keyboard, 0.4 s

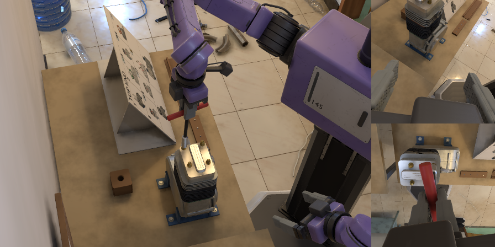R 56 1135 881, 0 100 1, -47 -1 88, 13. L 313 1227 664, -53 59 61, 75 0 66, 94. Base. Camera 1592, 4 80 60, 100 -5 0

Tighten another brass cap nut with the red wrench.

R> f6 w1 x3
